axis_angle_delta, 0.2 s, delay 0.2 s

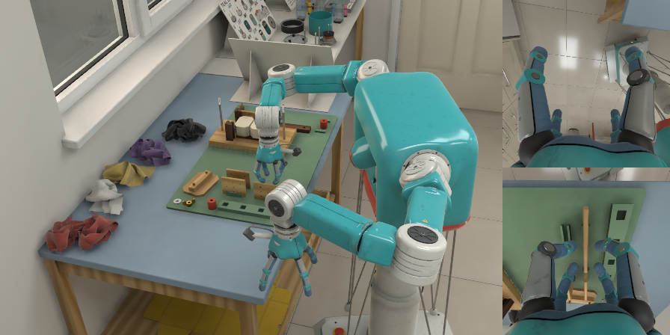R 390 -144 105, -1 0 -100, 92 40 0, 39, tips 0 -26 123, 26 0 124, 0 26 123, -26 0 123. L 384 397 217, 0 0 -100, 51 -86 0, 126, tips 0 73 123, 73 0 123, 0 -73 123, -73 0 123. Base. Camera 460 1419 1224, -1 -82 -57, -100 5 -6

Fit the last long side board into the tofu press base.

right position: -0.1 0.0 -0.8; rotation: 0.72 -0.62 0.31 0.1; gripper: 3.9; thumb: 0.0 0.0 0.0; index: 0.0 0.0 0.0; middle: 0.0 0.0 0.0; ring: 0.0 0.0 0.0
left position: 0.0 0.0 0.0
base: 0.0 0.0 0.0
